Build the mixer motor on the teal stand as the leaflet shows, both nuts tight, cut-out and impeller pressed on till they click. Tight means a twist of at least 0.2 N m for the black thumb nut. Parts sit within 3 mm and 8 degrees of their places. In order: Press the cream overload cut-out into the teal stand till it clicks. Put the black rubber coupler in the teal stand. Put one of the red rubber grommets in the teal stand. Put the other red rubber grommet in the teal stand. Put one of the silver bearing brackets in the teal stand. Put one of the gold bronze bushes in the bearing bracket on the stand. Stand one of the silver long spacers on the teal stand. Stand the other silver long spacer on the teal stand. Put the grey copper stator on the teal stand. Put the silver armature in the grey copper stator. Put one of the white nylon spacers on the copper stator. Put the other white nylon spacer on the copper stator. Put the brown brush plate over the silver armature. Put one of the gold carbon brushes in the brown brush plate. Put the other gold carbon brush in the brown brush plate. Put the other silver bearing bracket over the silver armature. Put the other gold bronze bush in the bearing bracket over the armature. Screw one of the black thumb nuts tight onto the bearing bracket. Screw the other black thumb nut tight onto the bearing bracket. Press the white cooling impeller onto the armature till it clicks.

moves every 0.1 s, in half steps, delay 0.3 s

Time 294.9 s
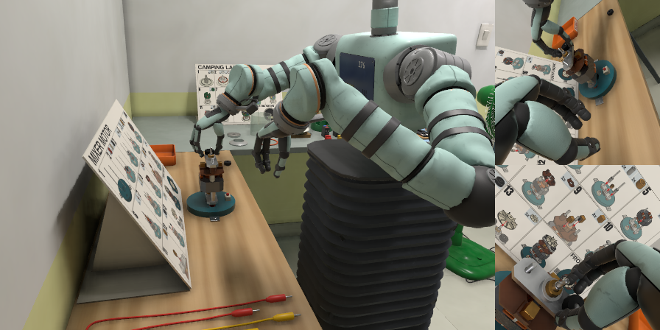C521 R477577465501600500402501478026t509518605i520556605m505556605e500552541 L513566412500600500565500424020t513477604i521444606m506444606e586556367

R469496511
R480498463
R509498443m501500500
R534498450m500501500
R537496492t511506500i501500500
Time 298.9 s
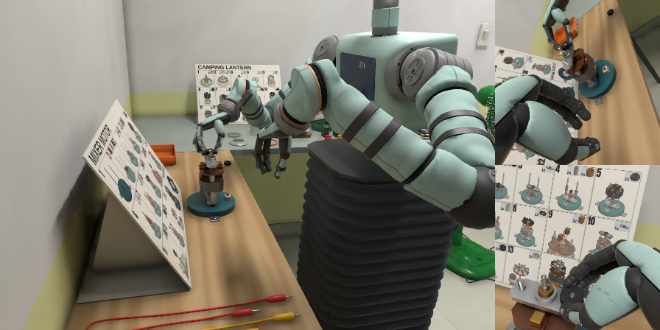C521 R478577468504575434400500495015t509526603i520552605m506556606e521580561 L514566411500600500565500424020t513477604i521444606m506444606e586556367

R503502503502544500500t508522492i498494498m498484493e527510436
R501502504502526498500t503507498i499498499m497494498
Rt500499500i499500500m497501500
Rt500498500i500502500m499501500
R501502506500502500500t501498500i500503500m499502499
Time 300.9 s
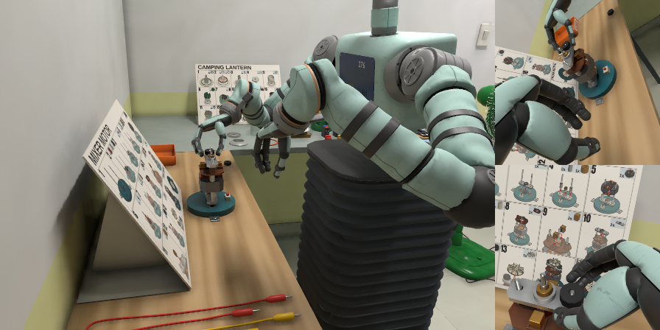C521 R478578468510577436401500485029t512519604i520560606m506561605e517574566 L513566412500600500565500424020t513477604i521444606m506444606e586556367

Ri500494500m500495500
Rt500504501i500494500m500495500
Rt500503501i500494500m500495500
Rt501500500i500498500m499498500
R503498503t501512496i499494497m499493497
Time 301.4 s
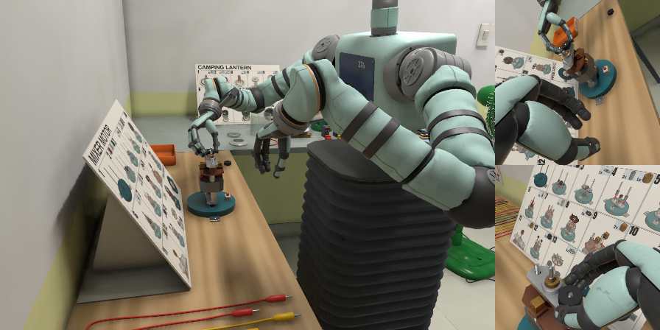C521 R477577468538576447419500442022t513521604i520555606m506557605e509563571 L513567412500600500565500424020t513477604i521444606m506444606e586556367

Rt502524491i498488495m499488494
R503498503500504500500t503530487i497484494m499484492
R505498503500522500500i497485494m499483492
R507500506500544500500t504529487i497485494m499482492
R507500506500560500500
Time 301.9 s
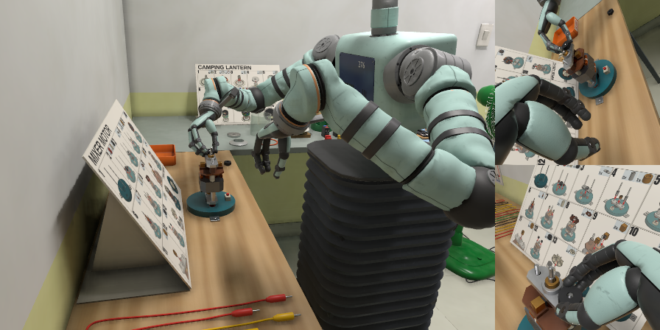C521 R477577468538576447418500442018t513524604i521552605m505556606e509563571 L513567412500600500565500424020t513477604i521444606m506444606e586556367

R507502504500568498500e533554462
R505502503500572498500t508527488i497490496m499480490
R503502503500574500500i497492497m498477489
R503502503500570500500
R503502503502564500500t512526488m496477488
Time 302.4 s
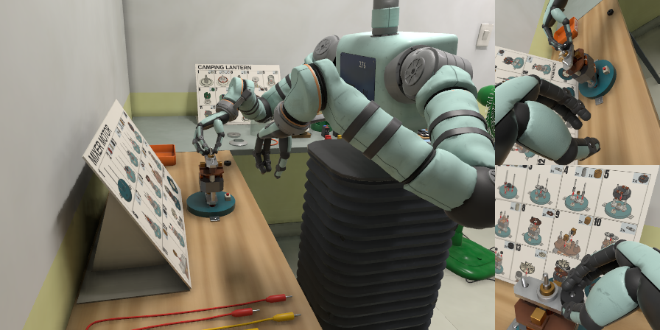C521 R478576468513575436402500481013t508527603i521547604m506558607e515571568 L514566412500600500565500424020t513477604i521444606m506444606e586556367

R502502502502556500500
R501502504500544498500t510520493i498493497m498482492
R501502506500526498500t504507498i499498499m496493497
Rt500499500i500501500m497500500
Ri500502500m499502500
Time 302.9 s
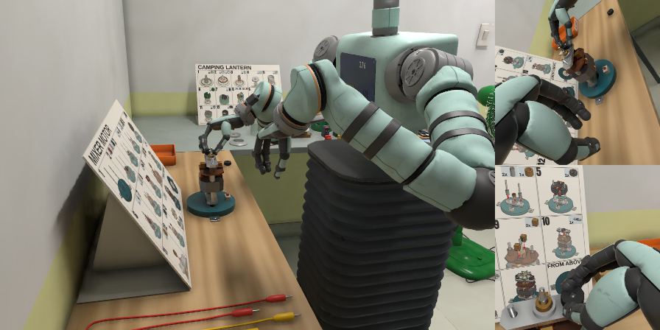C521 R478576468471575441410500544012t506528602i521546604m510558606e527584546 L514567411500600500565500424020t513477604i521444606m506444606e585556367

Rt501498500i500503500m499502500
Rt501498500i500504500m499503500
Rt502495501i501510501m500505500
Rt505493501i500514501m500502499
Rt507493502i500516502m500499499
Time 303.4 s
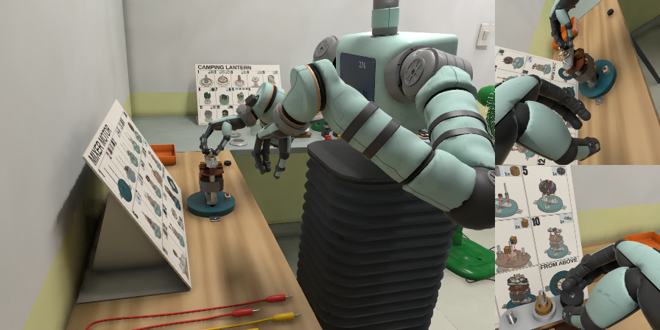C521 R478576468467575443413500550016t506525603i521547604m505560607e530586541 L513567412500600500565500424020t513477604i521444606m506444606e585556367

Rt505497501i499514501
R502498500500496500500i498503501e490494508
R500496500500476500500i499498500m500499499e467484544
R497496503500450500500i499495500
R495498505500428500500i500497500
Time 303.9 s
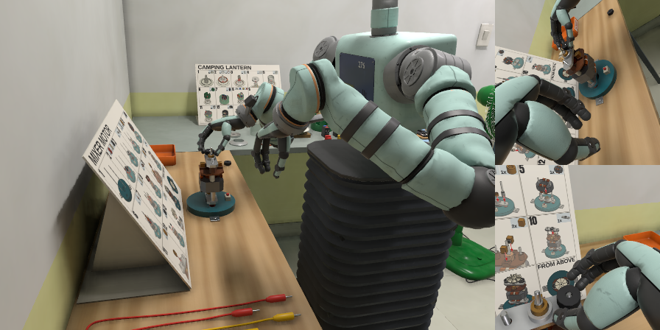C521 R478577469467576443413500550033t512518604i521564605m505561606e530586541 L513567412500600500565500424020t513477604i521444606m506444606e585556367

R493498505500414500500
R495498505498410498500
R495494503498410498500
R493492503498420500500
R493492503496438499500t500502500i500497500m500498500
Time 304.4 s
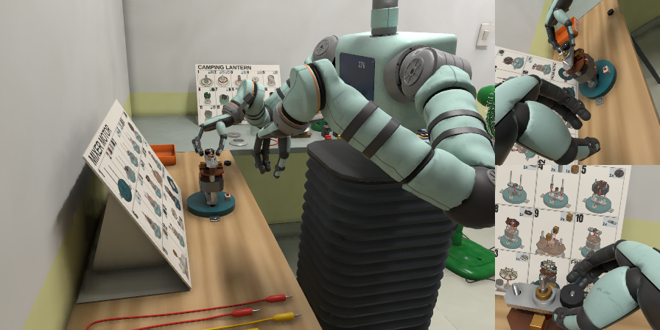C521 R478578468504577436400500493030t512518604i520560605m505561605e518576562 L513566412500600500565500424020t513477604i521444606m506444606e586556367

R495492503496464499500t500504500i500495500m500496500
Ri500495500
Rt500504500i500495500m500496500
Rt500504500i500495500m500496500
Ri500499500m500498500
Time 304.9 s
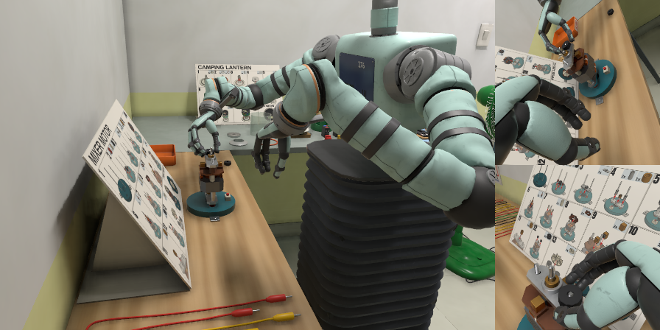C521 R477577469538576447418500442025t512520604i520557605m505558605e508561573 L513567412500600500565500424020t513477604i521444606m506444606e586556367

Rt501505499i499496499m500498499
Rt502517495i498491497m500493497
Rt503527488i498485494m500487494
Rt503529487i498484494m499486494
R504496501500504500500t504529487i498483494m499484493
R506498501500522500500
R505500503500544500500
R508500502500560500500
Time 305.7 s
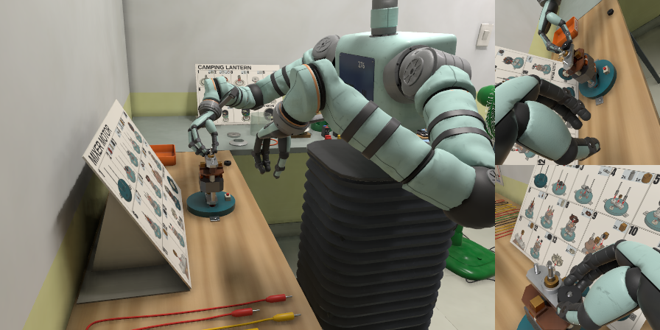C521 R477577469538575446418500442018t512525604i520554605m505556605e508561573 L513566412500600500565500424020t513477604i521444606m506444606e586556367

R508500500500568500500
R509504498500572498500t509528488i497490496
R506504499500574498500
R504502499500570500500t513526489m499482492
R503502497502562500500
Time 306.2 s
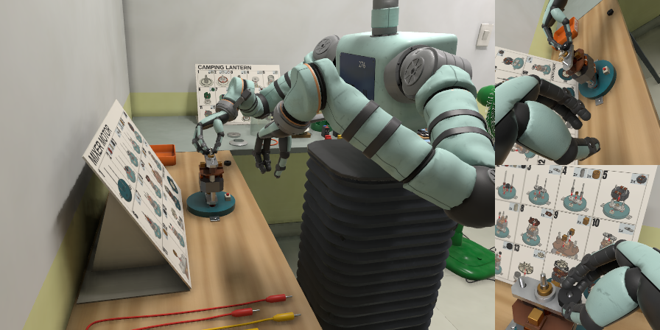C521 R478576469508575435401500488012t506527603i521549604m505556605e513568570 L514566412500600500565500424020t513477604i521444606m506444606e586556367

R503502495502554500500t516524489i496487494
R501504496500546500500t514518494i497490496m500487494
R498504498500528500500t506505499i499497499m500495498
Rt502498501i500501500m500500499
Rt502497501i500502500m500501500
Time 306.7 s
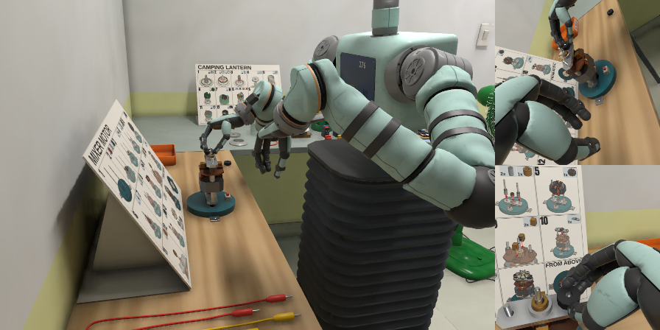C521 R479576469471575441410500544009t503531601i521550605m505556606e524582548 L514566412500600500565500424020t513477604i521444606m506444606e586556367

Rt502497501i500503500m500501500
R498502500t502498500i500504500m500502500
Rt504494501i501510501m500506500
Rt508492502i501513501
Rt510492503i500514502m500503500
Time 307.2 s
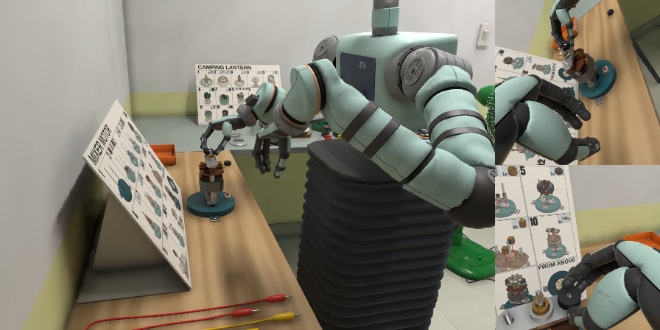C521 R478576469467575443414500551014t502527601i521549604m505557605e527584543 L513566412500600500565500424020t513477604i521444606m506444606e585556367

Rt507496502i498509501m500499500
Ri498501500
Ri499497500
hold
hold
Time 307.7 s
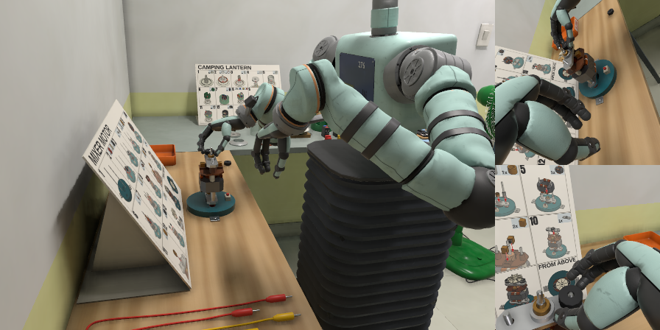C521 R478577469467576444414500551032t512518604i521564606m505562605e527584543 L513567412500600500565500424020t513477604i521444606m506444606e586556367

hold
R501490504
R503482507
R506470510e498498491
R508464512e499498487
R506468512e501498486
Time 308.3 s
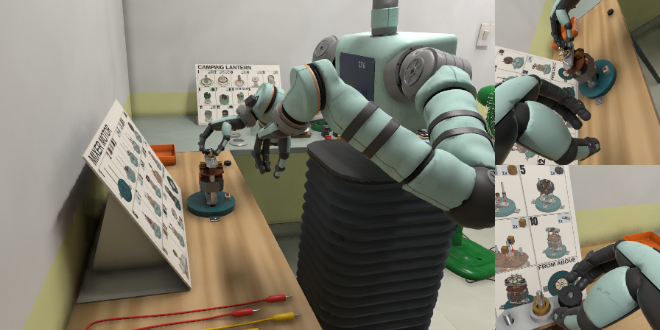C521 R478577469467576444414500551029t512519604i520560605m505561605e528584542 L513567412500600500565500424020t513477604i521444606m506444606e586556367

R505478507e502498490
R503488505
hold
hold
hold
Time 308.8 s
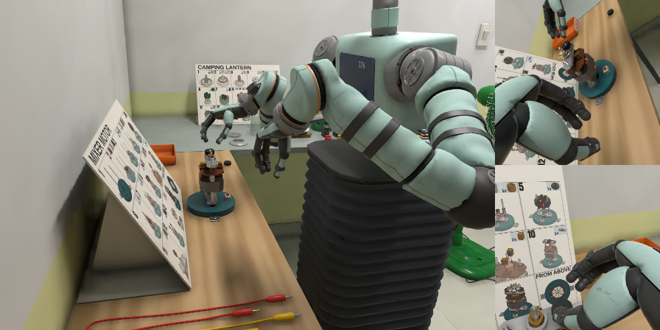C521 R479569471467576444414500551029t512519604i520560605m505561605e528584539 L513566412500600500565500424020t513477604i521444606m506444606e586556367

Re469482520
Re438462537
R502498502e429450541
Re432440538
Re444444530
hold
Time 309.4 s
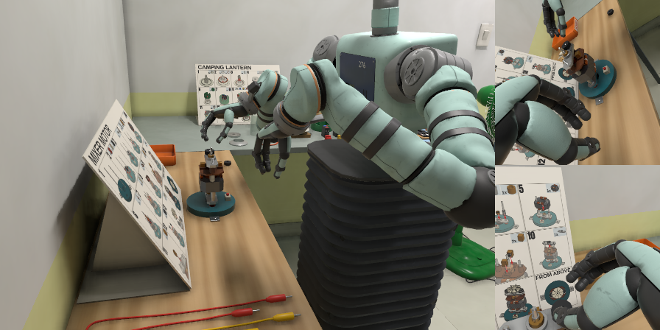C521 R479569471466575444414500551029t512519604i520560605m505561605e522580543 L513567412500600500565500424020t513477604i521444606m506444606e586556367

hold
hold
hold
R503502515504496499500t501496500i500504500m500504500
R506508528509492498500e513514525
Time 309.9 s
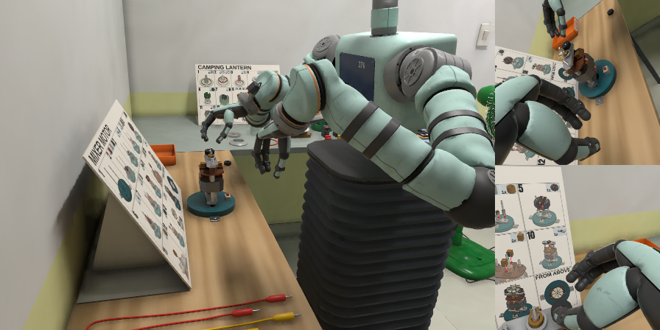C521 R479569471466575444414500551029t512519604i520560605m505561605e511571549 L513567412500600500565500424020t513477604i521444606m506444606e586556367

R507518549515486497500e525524543
R510528566519480496500t500498500e528524564
R509534576523476497500e524512581
R510536580525474498500
R510536580526474496500
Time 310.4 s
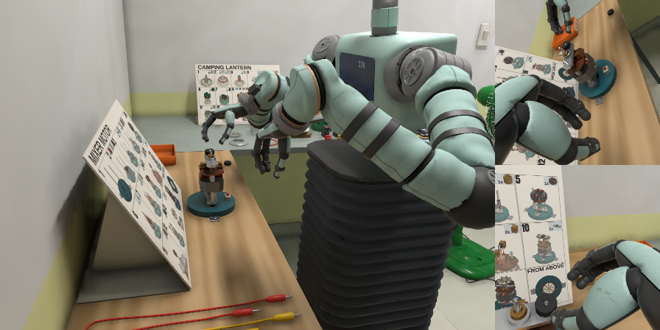C521 R480572477471580447411498545036t513515604i520564605m505564605e514574555 L513567412500600500565500424020t513477604i521444606m506444606e586556367

R510536580528474496500
R510536580526476496500
R513538579526476496500e518450590
R513536579526474496500e520446585
R510536580526474494500e526446576
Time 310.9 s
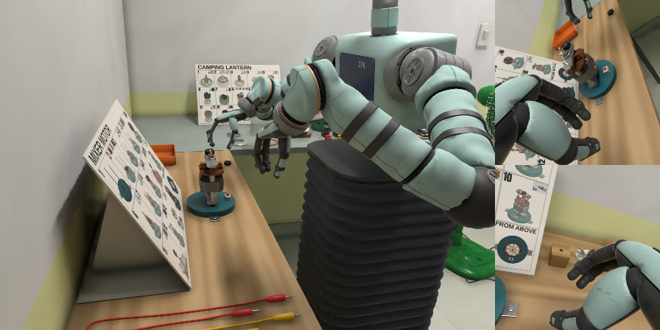C521 R483583499485591462402493521038t513514604i520564605m505565605e519571580 L513567412500600500565500424020t513477604i521444606m506444606e586556367

R511536578526474494500e530446568
R511536576526476496500e530446558
R511532570523478497500
R509526559521480497500
R507518541515486497500
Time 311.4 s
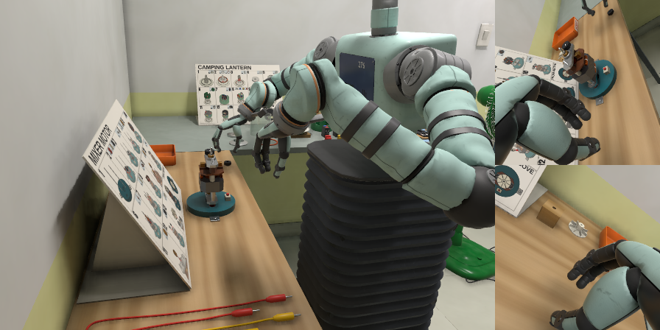C521 R487594521496599484400495495038t513514604i520564605m505565605e527556603 L513566412500600500565500424020t513477604i521444606m506444606e586556367

R505510524509494498500
R504502511
R503498505500498500500
R502498500
hold
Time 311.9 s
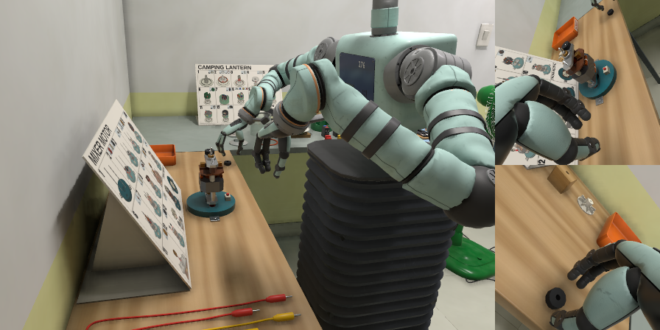C521 R489601535500600500402500479038t513514604i520564605m505565605e532547612 L513566412500600500565500424020t513477604i521444606m506444606e586556367

hold
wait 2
R500498498
hold
hold
R502496500
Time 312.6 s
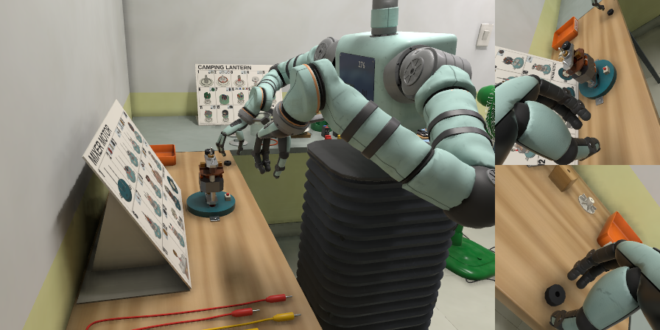C521 R489601536500600500402500478038t513514604i520564605m505565605e533546612 L513566412500600500565500424020t513477604i521444606m506444606e586556367

hold
R496506499t500501500i500499500m500499500
R486524497t500505499i499497499m500497499
R486536497t500502500i500497500m500497500
R494534499t500503500m500499500
R500524502t500505500i500497500m500498500
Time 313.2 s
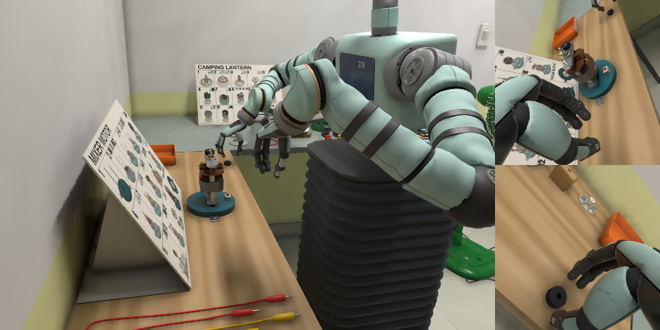C521 R488603535500600500402500478037t513515604i520564605m505564605e533547612 L513566412500600500565500424020t513477604i521444606m506444606e586556367

Rt500500501i500499500m500499500
Rt500504499i500497499m500497499
Rt500498500i500501500m500499500
Rt500504500i500496500m500496500
Rm500496501
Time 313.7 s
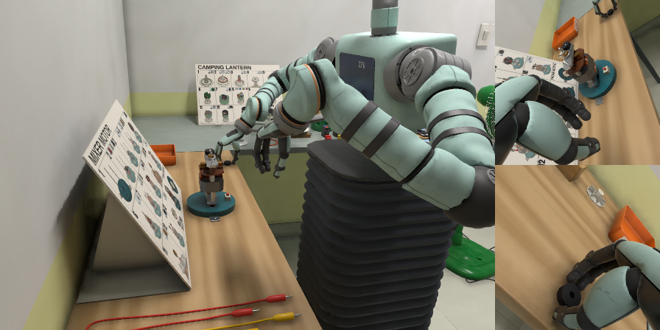C521 R486610535500600500402500478029t513519604i520560605m505561605e533552610 L513566412500600500565500424020t513477604i521444606m506444606e586556367

Ri500496500m500496500
Rt500504500i500496500m500495500
Rt500504500i500496500m500495500
Rt500499500i500495500m500497500
Rt500503499i500499500m500499499
R502498500t500508498i499499499m500498498
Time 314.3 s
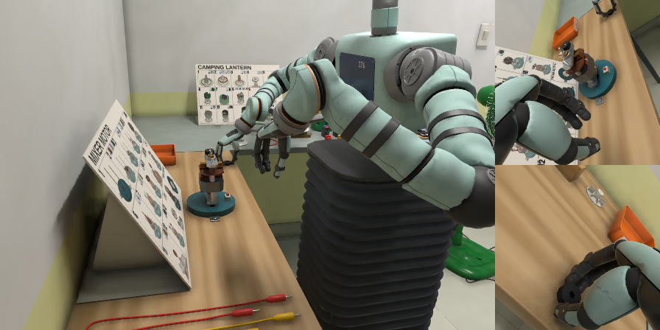C521 R486610535500600500402500478020t513523605i520555605m505555605e533552610 L513566412500600500565500424020t513477604i521444606m506444606e586556367

Rt501513497i499498499m500496498
Ri499496499
Rm500494498
R502488498i499494498
R502472498
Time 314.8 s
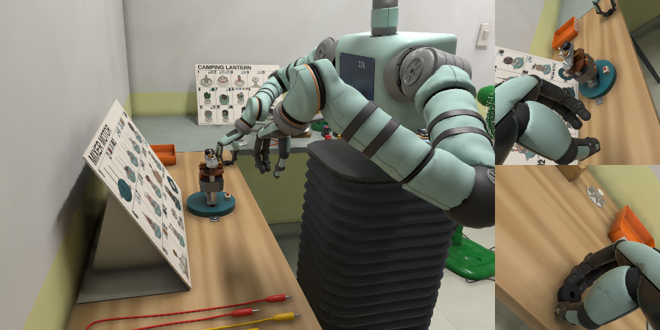C521 R486610535500600500402500478018t513524604i520554605m505555605e533552610 L513566412500600500565500424020t513477604i521444606m506444606e586556367

R501458480
R499448449
R497446425e442524442
R495446413e433526425
R494446408e432524413
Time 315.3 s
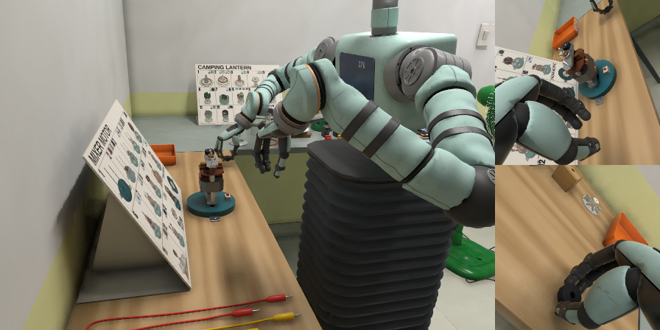C521 R486603531500600500402500478017t513524604i520554605m505555605e531551609 L513566412500600500565500424020t513477604i521444606m506444606e586556367

R497448407e435518405
R499448407e439508400
R498446409
R496446409
R497446407i500496499
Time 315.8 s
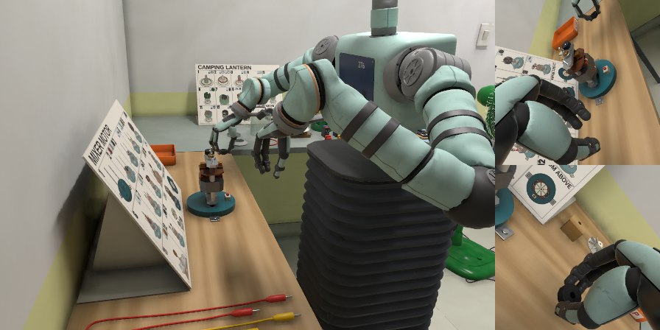C521 R484591509500600500402500478017t513524604i520554605m505555605e514557589 L513567412500600500565500424020t513477604i521444606m506444606e586556367

R497448407
R496448409
R498446411
R498446411498500502500
R497450413
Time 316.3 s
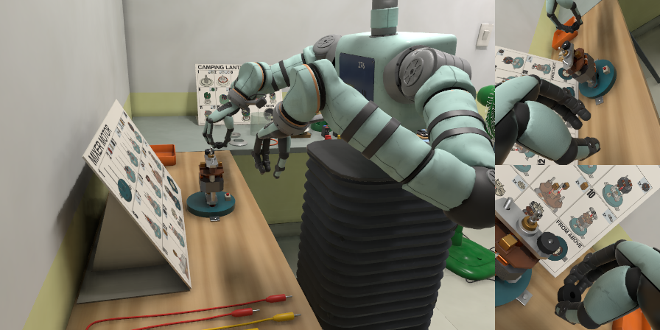C521 R483577483500600500402500478017t513524604i520553605m505555605e500553560 L513567412500600500565500424020t513477604i521444606m506444606e586556367

R496456417e505470413
R498484436
R499526467
R500546492
R500538502
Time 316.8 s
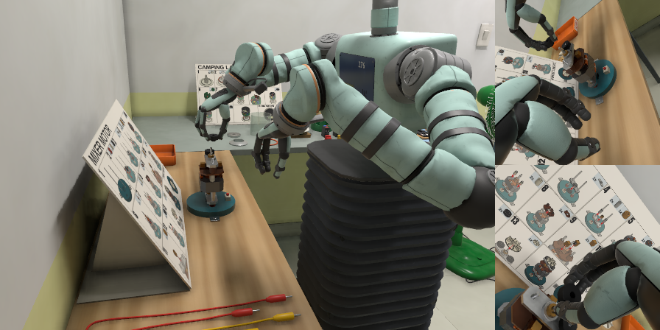C521 R481563456500600501402501478017t513524604i521553605m505555605e497541534 L513566411500600500565500424020t513477604i521444606m506444606e586556367

R501522504
hold
R502500502
R502498502
hold
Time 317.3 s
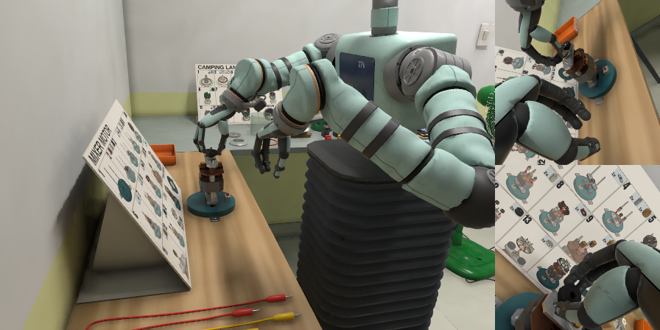C521 R481572453500600500402500478017t513524604i521553605m505555605e499546531 L513567412500600500565500424020t513477604i521444606m506444606e586556367

hold
hold
R503496507
hold
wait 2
R502498502
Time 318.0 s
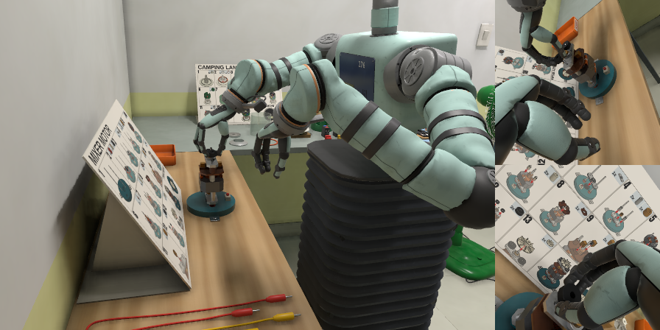C521 R481572453500600500402500478017t513524604i521553605m505555605e499547532 L513567412500600500565500424020t513477604i521444606m506444606e586556367

hold
R502500502
R502502502
R502502502
R502504502
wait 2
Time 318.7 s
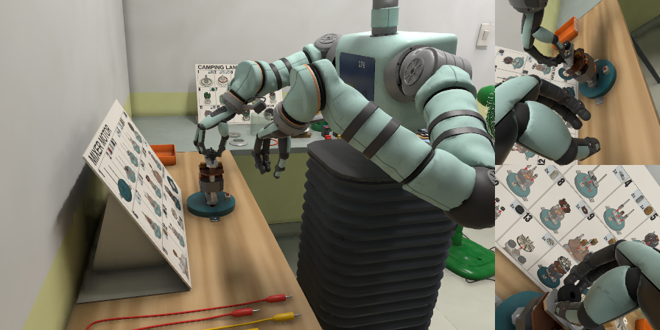C521 R481573453500600500402500478017t513524604i521553605m505555605e499547532 L513567412500600500565500424020t513477604i521444606m506444606e586556367

hold
R502500502
R502504502
R502506502
R502506502t501508498i499497500m500496499
R502504502t500503500i500499500m500499500
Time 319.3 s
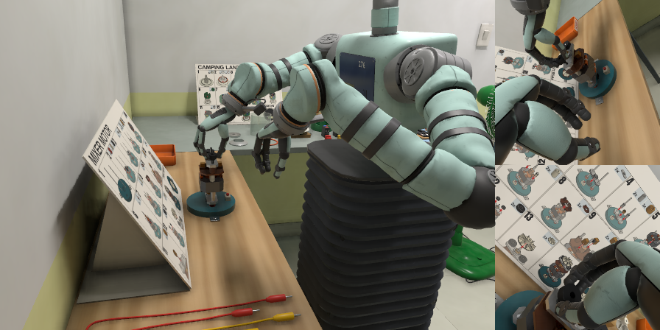C521 R481574453500600500402500478017t513524604i521553605m505555605e500548532 L513567412500600500565500424020t513477604i521444606m506444606e586556367

Rt500499500i500501500m500501500
Rt500499500i500502500m500502500
Rt500499500i500502500m500502500
hold
hold
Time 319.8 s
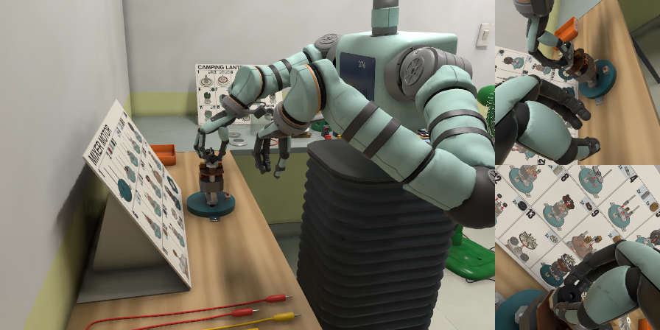C521 R481576453500600500402500478019t513523605i521554605m505555605e500549532 L513566412500600500565500424020t513477604i521444606m506444606e586556367

hold
R485494501
R477494495t500500499
R501494478
R528496469t500509498
R535498500500500500500t501509499
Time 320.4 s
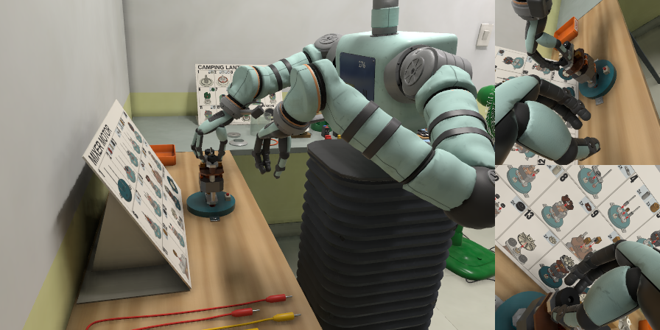C521 R479576453500600500402500478028t513516606i521556605m505557605e500548532 L514566412500600500565500424020t513477604i521444606m506444606e586556367

R525496543t500503500i500501500
R494496560500500500500t500500501
R471498553m499492498
R469498509i498495499
R480496463t500499500m500499500
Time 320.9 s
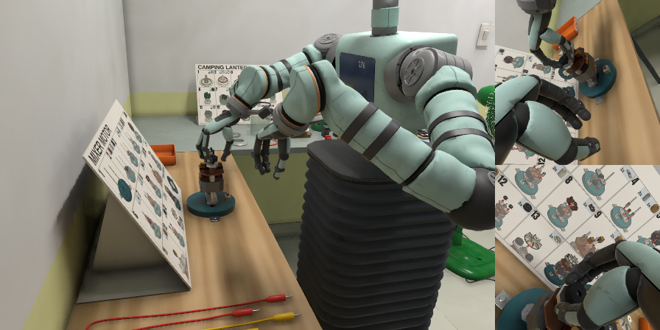C521 R483576454500600500402500478026t513523604i522560606m506564607e500549531 L513567411500600501565500424020t513477604i521444606m506444606e586556367

R509496443
R536496451
R536498494t509508499
R525498543t503504499i500501500
R494496562t501501500
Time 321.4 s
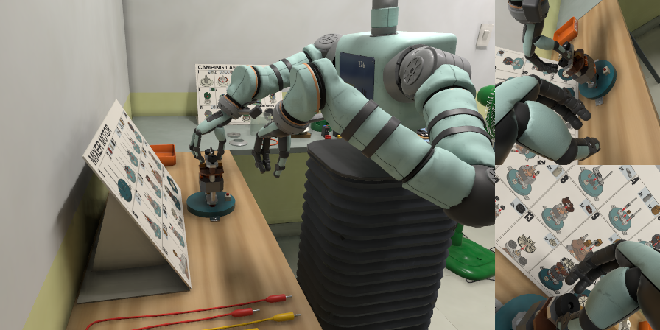C521 R479576452500600500402501478029t505515605i520556605m505557605e500548530 L513566412500600500565500424020t513477604i521444606m506444606e586556367

R471498555t499500500m499492498
R469498509i498495499
R480496461i499497500m500499499
R509498443i500499500
R536498451t505503500m500501500
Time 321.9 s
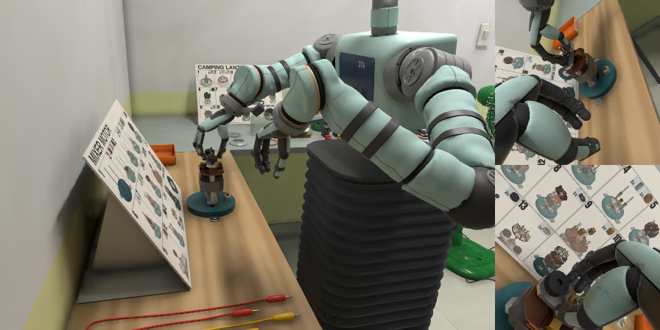C521 R479576459500600500402500478024t513522604i520558605m505557605e499550537 L513566412500600500565500424020t513477604i521444606m506444606e586556367

R536498494t510507500
R523496542t504503500
R494496562t501501500
R471498555m499493498
R469498511t499500500m500495499
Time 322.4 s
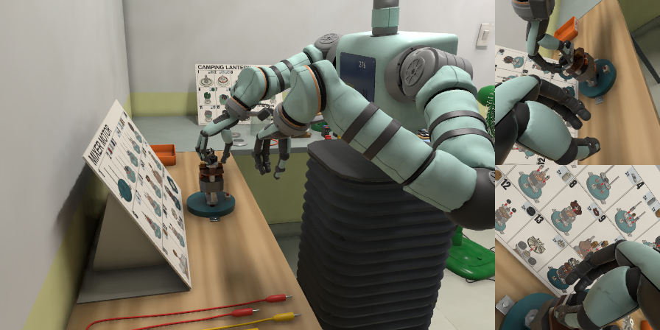C521 R483576450500600500402500478024t512521604i520557605m505557605e501549528 L513567411500600501565500424020t513477604i521444606m506444606e586556367

R480496461
R509496441m500500501
R536498451t505503500
R536498496t509508500
R523496544t503503500
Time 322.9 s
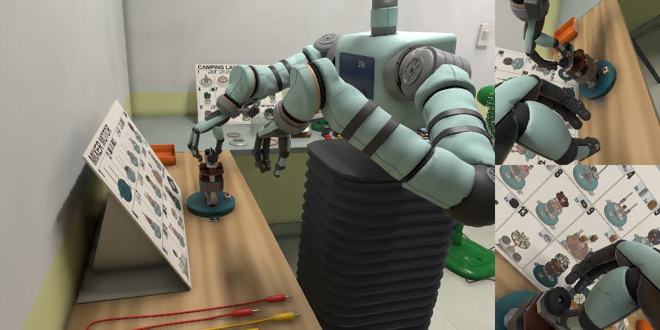C521 R478576453500600500402501478028t505516604i520557605m506557605e500549532 L513566412500600500565500424020t513477604i521444606m506444606e586556367

R494496562
R471498555m499492498
R469498511
R480496461m500499499
R509496441
